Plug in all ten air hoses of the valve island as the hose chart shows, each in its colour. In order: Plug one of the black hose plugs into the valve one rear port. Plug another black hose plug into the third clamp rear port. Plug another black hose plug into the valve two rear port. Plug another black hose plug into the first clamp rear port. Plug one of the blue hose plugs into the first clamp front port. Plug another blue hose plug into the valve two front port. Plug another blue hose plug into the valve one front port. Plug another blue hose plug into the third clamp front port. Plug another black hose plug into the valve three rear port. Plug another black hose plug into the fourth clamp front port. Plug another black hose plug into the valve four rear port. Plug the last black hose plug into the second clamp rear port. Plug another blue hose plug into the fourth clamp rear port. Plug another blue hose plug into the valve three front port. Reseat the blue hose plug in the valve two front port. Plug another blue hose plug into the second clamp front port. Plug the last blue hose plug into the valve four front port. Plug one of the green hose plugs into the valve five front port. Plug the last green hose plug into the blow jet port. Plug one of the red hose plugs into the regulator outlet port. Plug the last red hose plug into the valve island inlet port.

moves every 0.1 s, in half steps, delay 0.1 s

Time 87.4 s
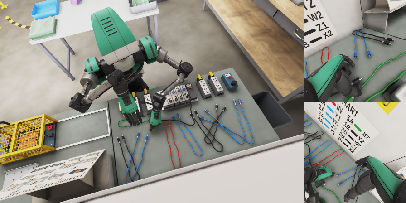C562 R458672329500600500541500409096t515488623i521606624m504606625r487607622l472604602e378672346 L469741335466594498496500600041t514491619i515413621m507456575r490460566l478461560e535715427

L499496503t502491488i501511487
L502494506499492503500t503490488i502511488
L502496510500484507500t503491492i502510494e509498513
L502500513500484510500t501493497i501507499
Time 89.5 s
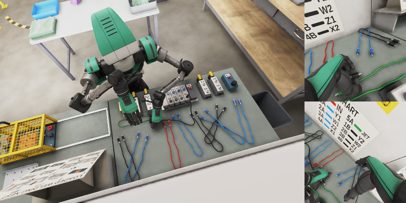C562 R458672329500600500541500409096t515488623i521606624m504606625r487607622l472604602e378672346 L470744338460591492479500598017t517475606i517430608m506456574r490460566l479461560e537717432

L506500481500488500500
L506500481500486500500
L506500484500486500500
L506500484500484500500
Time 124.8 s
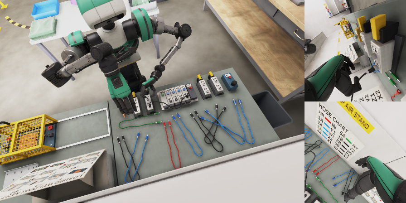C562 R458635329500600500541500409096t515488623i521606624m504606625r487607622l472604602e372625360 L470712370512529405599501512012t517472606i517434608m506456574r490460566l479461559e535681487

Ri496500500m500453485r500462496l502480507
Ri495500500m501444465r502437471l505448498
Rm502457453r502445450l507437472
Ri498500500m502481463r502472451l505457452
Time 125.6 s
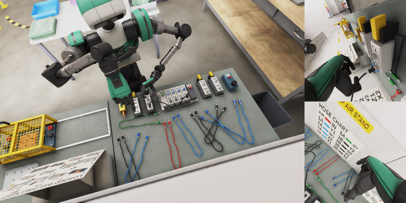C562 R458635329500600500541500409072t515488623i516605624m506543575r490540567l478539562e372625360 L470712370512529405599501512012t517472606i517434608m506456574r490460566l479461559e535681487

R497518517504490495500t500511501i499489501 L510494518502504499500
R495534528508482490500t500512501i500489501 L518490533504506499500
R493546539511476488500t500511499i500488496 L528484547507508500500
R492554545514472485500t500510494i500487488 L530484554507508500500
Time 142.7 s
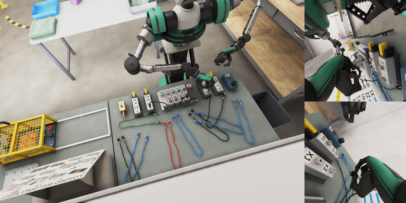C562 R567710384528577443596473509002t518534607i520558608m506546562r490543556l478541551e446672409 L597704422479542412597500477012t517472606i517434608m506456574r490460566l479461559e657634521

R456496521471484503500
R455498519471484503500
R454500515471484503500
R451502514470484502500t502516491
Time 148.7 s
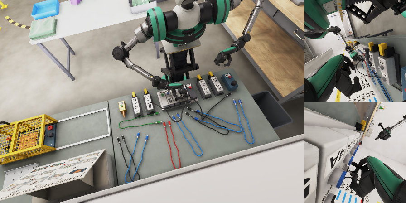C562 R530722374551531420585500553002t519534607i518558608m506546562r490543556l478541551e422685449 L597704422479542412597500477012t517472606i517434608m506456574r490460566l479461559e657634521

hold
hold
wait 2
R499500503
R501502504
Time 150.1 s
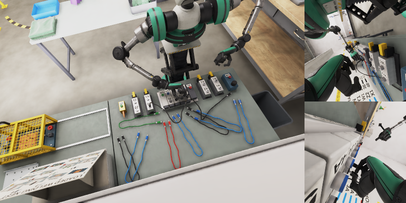C562 R530723375551531420585500553003t518534607i518558608m506546562r490543556l478541551e422686450 L597704422479542412597500477012t517472606i517434608m506456574r490460566l479461559e657634521

R500504500t500509496i502490494m500499501
R500500500t501511494i503488492
hold
hold
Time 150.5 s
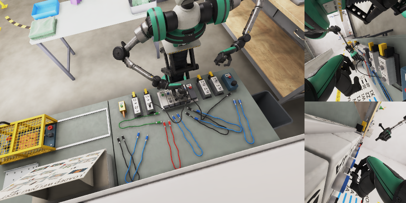C562 R530723375551531420585500553002t518535607i522558608m506545563r490543556l478541551e422686450 L597704422479542412597500477012t517472606i517434608m506456574r490460566l479461559e657634521

hold
hold
hold
Rt502512494i497487491
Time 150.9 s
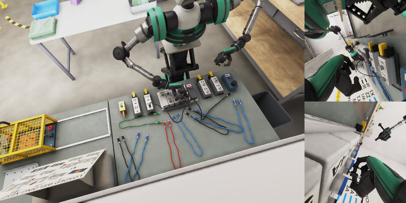C562 R530723375551531420585499553001t518535607i525558608m506545563r490543556l478541551e422686450 L597704422479542412597500477012t517472606i517434608m506456574r490460566l479461559e657634521

Rt502514493i497485489
Rt503516491i499484488
R500500500499498498500t503516491i503486490
R498502501502500496500t502511494i502490494m500501499r500501500l500501500
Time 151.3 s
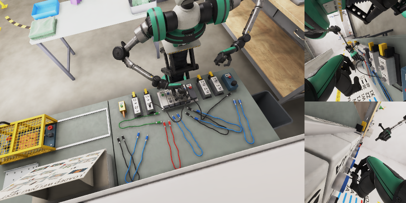C562 R529723375551531420585500553002t518534607i519558607m506545563r490543556l478541551e422686450 L597703422479542412597500477012t517472606i517434608m506456574r490460566l479461559e657634521

R497502502503500493500t502508496i501492496
R495502503503500493500t502510495i501490495
R495502503503500491500t503512494i502489494
R495502503504500492500t502514493i502487492
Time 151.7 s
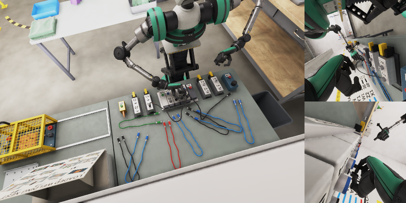C562 R529723375552530420584496554003t518534607i519558607m506546562r490544556l478542551e423689453 L597704422479542412597500477012t517472606i517434608m506456574r490460566l479461559e657634521

R495502503503500493500t502515492i502486491
R496502505502500496500t503517491i503485490
R496502505502500496500t503517490
hold
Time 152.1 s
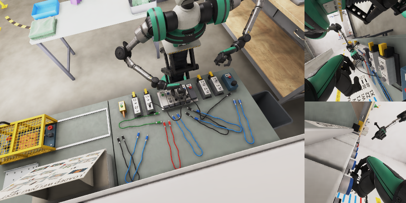C562 R528723375553529421584491553002t518534607i518558607m506546562r490544556l478542551e424692456 L597704422479542412597500477012t517472606i517434608m506456574r490460566l479461559e657634521

R498502504
hold
hold
R499502503502500499500
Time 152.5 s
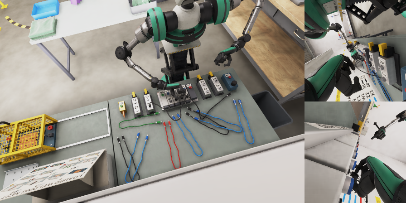C562 R528723376554529421584490553002t518534607i518558607m506546562r490544556l478542551e424692457 L597704422479542412597500477012t517472606i517434608m506456574r490460566l479461559e657634521

hold
hold
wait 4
R501502504
R501504504498500504500
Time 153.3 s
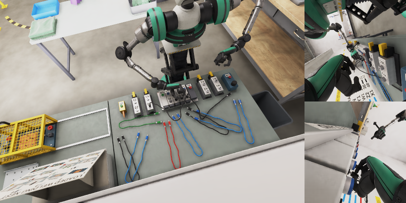C562 R528723376554529421584490553002t518534607i518558607m506546562r490544556l478542551e424692457 L597704422479542412597500477012t517472606i517434608m506456574r490460566l479461559e657634521

R500504507497500507500
R501504509496500508500
R501504509496498508500
R501504509496498505500
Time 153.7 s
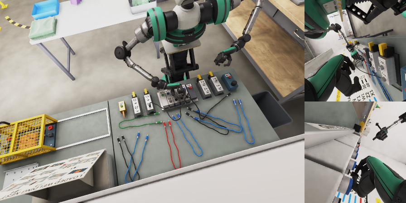C562 R528724376552529420584496553002t518534607i518558608m506546562r490544556l478542551e423690455 L597704422479542412597500477012t517472606i517434608m506456574r490460566l479461559e657634521

R500504507498500504500
hold
hold
hold
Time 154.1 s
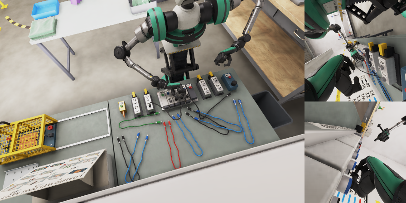C562 R528724376552528419585498553002t518534607i518558608m506546562r490544556l478542551e422689455 L597704422479542412597500477012t517472606i517434608m506456574r490460566l479461559e657634521

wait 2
R498504508
R498504508501498497500
R500506510499498498500
R500504510499500498500
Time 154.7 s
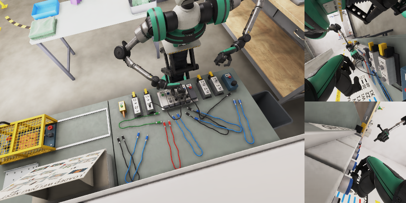C562 R528724376552527419584497554002t518534607i518558608m506546562r490544556l478542551e423690456 L597704422479542412597500477012t517472606i517434608m506456574r490460566l479461559e657634521

R500504510499500498500
hold
hold
hold
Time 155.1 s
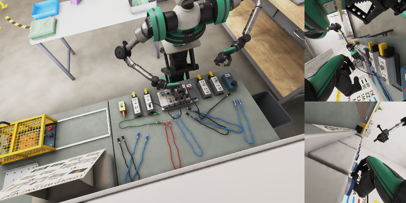C562 R528724377552526419584498554002t517534607i518558608m506546562r490544556l478542551e423691457 L597704422479542412597500477012t517472606i517434608m506456574r490460566l479461559e657634521

hold
R500506507
R500512507
R500516507
R500516507
R502516506
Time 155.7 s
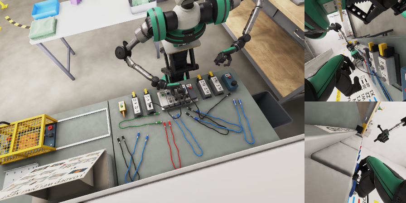C562 R528725377552526419584498554002t516534607i518558608m506546562r490544556l478542551e424692458 L597704422479542412597500477012t517472606i517434608m506456574r490460566l479461559e657634521

R502516506
R500518507
R500518507
hold
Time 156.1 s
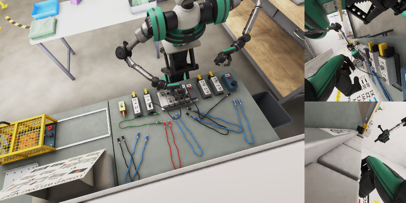C562 R528726377552526419584498554002t515534607i518558608m506546562r490544556l478542551e424693458 L597704422479542412597500477012t517472606i517434608m506456574r490460566l479461559e657634521

R500516507
R499518506
Rt507517489i503485490
hold
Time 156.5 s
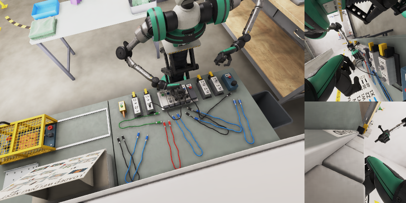C562 R528727377552526419584498554002t514535607i518558608m506546562r490544556l478542551e425693458 L597704422479542412597500477012t517472606i517434608m506456574r490460566l479461559e657634521

Rt505517490
hold
hold
R500506507
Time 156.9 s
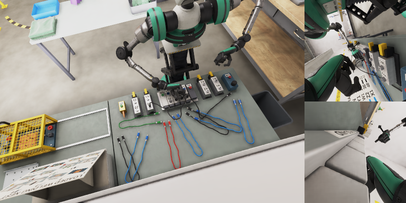C562 R528727377553526419584497554002t514535607i520558608m506546562r490544556l478542551e425693458 L597704422479542412597500477012t517472606i517434608m506456574r490460566l479461559e657634521

R499500506
R501494504
R499490506
R500488507
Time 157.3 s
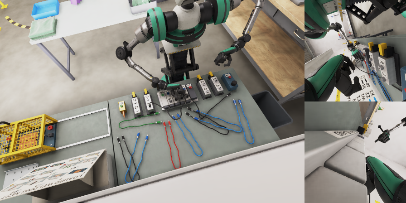C562 R528727377552527419584497554002t515535607i520558608m506546562r490544556l478542551e424692458 L597704422479542412597500477012t517472606i517434608m506456574r490460566l479461559e657634521

R500488507
R500492507
R499496506
hold
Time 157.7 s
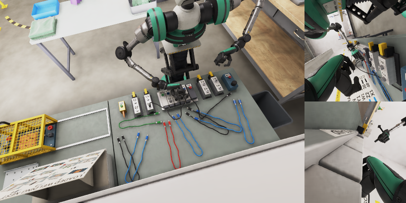C562 R528726377552526419584497554002t516535607i520558608m506546562r490544556l478542551e424692458 L597704421479542412597500477012t517472606i517434608m506456574r490460566l479461559e657634521

hold
hold
Rt502511494i501490494
R500498507t500502499i500498499
Rt500499500i500501500
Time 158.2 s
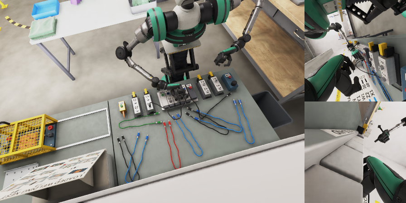C562 R528726377552526419584497554002t517535607i521558609m506546562r490544556l478542551e424692458 L597704422479542412597500477012t517472606i517434608m506456574r490460566l479461559e657634521

R498498508t500498500i500502500
R493494515t500498500i500503500
R487488524t500497501i500503500
R484480526t501496499i499506499m500499503r500498502l500498502
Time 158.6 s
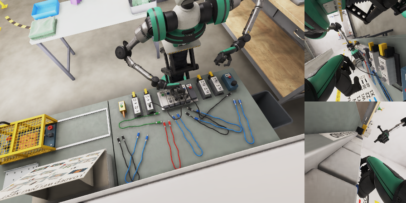C562 R527725379553526419584497554006t516532608i520561609m506546562r490544556l478542551e422690460 L597704422479542412597500477012t517472606i517434608m506456574r490460566l479461559e657634521

R486474522i498504499m500499506r500499503l500499502
R490468514r500498507l501498505
R494464512501500502500i498501500m500500506r500500504l501499503
R495466513507500507500i499500500m500500506r500499503l501498505
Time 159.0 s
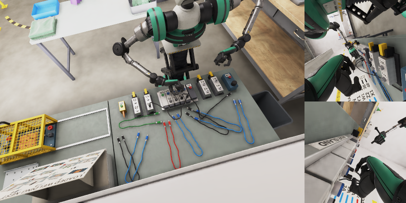C562 R525720383553527419584497554011t517529607i518565608m506545568r490542561l478540554e418684461 L597704422479542412597500477012t517472606i517434608m506456574r490460566l479461559e657634521

R495470521512500511500m500499505r500500502l500499504
R494472526517500515500m500499504
R494474526517500515500r500500502l500500502
R496478522514500513500r500500502
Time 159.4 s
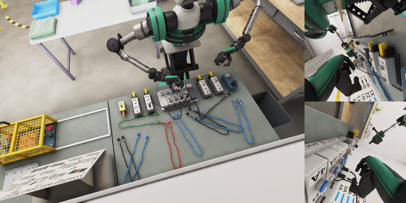C562 R523714387550538422584499554011t517529607i518565608m506543574r490541563l478539559e413665453 L597704422479542412597500477012t517472606i517434608m506456574r490460566l479461559e657634521

R500484517510498508500
R502490510r500499501
R501494504501500502500r500499501
hold
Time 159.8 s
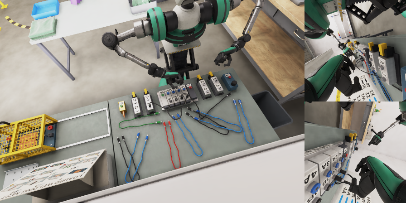C562 R523712390549545425584500554011t517529607i518565608m506543574r490541565l478539559e412658450 L597704422479542412597500477012t517472606i517434608m506456574r490460566l479461559e657634521

hold
hold
B500502500
B500509500
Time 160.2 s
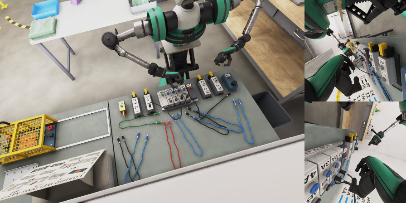C562 R523712390548545425584500554011t517529607i518565608m506543574r490540566l478539559e412658451 L597704422479542412597500477012t517472606i517434608m506456574r490460566l479461559e657634521

B500518500
B500528500
R508498502 B500537500
B500545500
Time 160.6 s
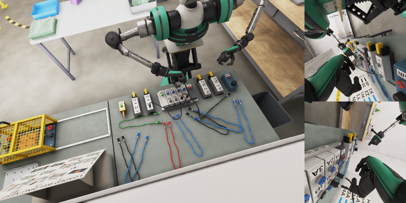C562 R533712393548545425584500554011t517529607i518565608m506543574r490540566l478539559e422658453 L606703424479542412597500477012t517472606i517434608m506456574r490460566l479461559e667634524

B500551500
B500556500
B501559500
B501560500
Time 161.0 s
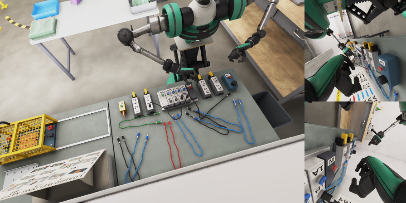C562 R551712398548545425584500554011t517529607i518565608m506543574r490540566l478539559e437658457 L625703429479542412597500477012t517472606i517434608m506456574r490460566l479461559e682634528

B500558500
B500556500
B500551500
B500545500
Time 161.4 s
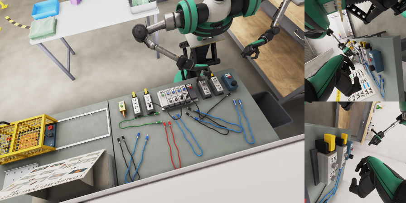C562 R576712404548545425584501554011t517529607i518565608m506543574r490540566l478539559e465658464 L650704436479542412597500477012t517472606i517434608m506456574r490460566l479461559e710634535

B500537500
B501528500
B500518500
hold
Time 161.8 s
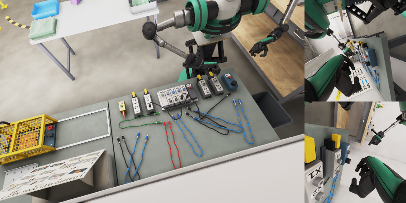C562 R588712407548545425584501554011t517529607i518565608m506543574r490540566l478539559e477658467 L662704439479542412597500477012t517472606i517434608m506456574r490460566l479461559e722634538

hold
hold
hold
hold
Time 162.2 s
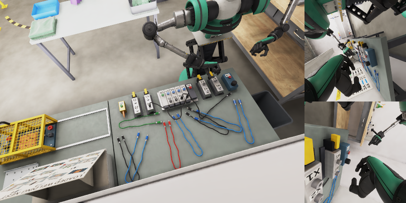C562 R587712407548545425584500554011t517529607i518565608m506543574r490540566l478539559e477658467 L661703439479542412597500477012t517472606i517434608m506456574r490460566l479461559e722634538

hold
hold
hold
hold
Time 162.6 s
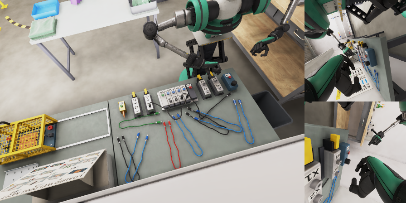C562 R588712407548545425584500554011t517529607i518565608m506543574r490540566l478539559e477658467 L662704439479542412597500477012t517472606i517434608m506456574r490460566l479461559e722634538

hold
hold
R496496491502506496500
R491494480507512493500
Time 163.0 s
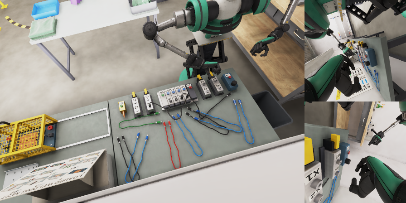C562 R588712407548545425585499553011t517529607i518565608m506543574r490540566l478539559e477658468 L662704439479542412597500477012t517472606i517434608m506456574r490460566l479461559e722634538

R484492470513520486500
R482490464515524483500
R481490459516528481500
R483490458516528481500
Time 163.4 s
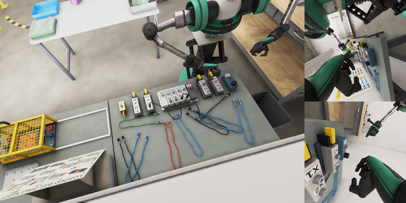C562 R584710400541548422591486539011t517529607i518565608m506543574r490540566l478539559e477661470 L661704439479542412597500477012t517472606i517434608m506456574r490460566l479461559e722634538

R485492461516528481500
R487494463515526480500
R489494466514526481500
R493496469516528481500
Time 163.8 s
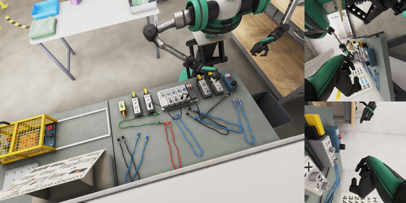C562 R581709392533552421593470519011t517529607i518565608m506543574r490540566l478539559e477666471 L661704439479542412597500477012t517472606i517434608m506456574r490460566l479461559e722634538

R494498470516526481500
R496498469518524480500
R497500471520522479500
R498502472521522481500
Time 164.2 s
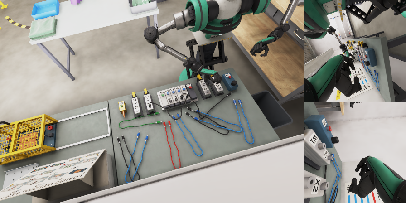C562 R580709386527558423590456498011t517529607i518565608m506543574r490540566l478539559e479669469 L661704439479542412597500477012t517472606i517434608m506456574r490460566l479461559e722634538

R499504474521522481500
R499504474521522478500e508516487
R500506476521522478500
R503506476520522479500
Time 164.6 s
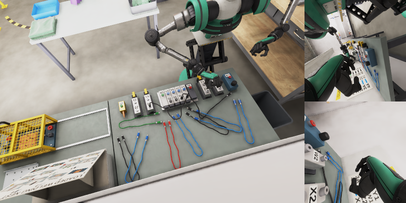C562 R580710381524566429581446477011t517529607i518565608m506543574r490540566l478539559e480672466 L661704439479542412597500477012t517472606i517434608m506456574r490460566l479461559e722634538

R506508477521520481500
R508508477522520480500
R514508481525518480500
R520510484528516481500
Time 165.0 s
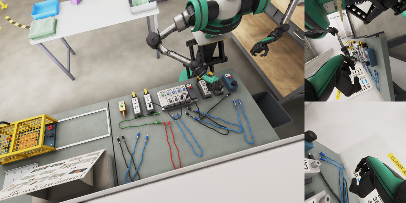C562 R581712377525573437568440458011t517529607i518565608m506543574r490540566l478539559e483677463 L661704439479542412597500477012t517472606i517434608m506456574r490460566l479461559e722634538

R527514486529514482500
R534516489529514482500
R537516494526514482500
R538516498526514482500
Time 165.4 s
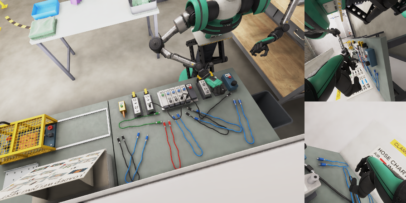C562 R588716375529581450556443440011t517529607i518565608m506543574r490540566l478539559e488683458 L661704439479542412597500477012t517472606i517434608m506456574r490460566l479461559e722634538

R540516501531512486500
R545516505534510489500
R553516510534508493500
R558516513534506493500
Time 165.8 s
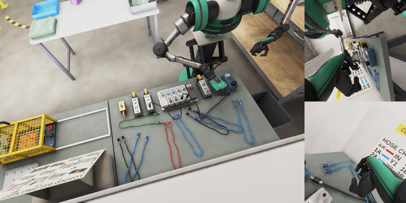C562 R597720376533588466546454424011t517529607i518565608m506543574r490540566l478539559e496690453 L661704439479542412597500477012t517472606i517434608m506456574r490460566l479461559e722634538

R557516516535506495500
R554516518535506498500
R548516523534506503500
R545514530532506512500e553514463
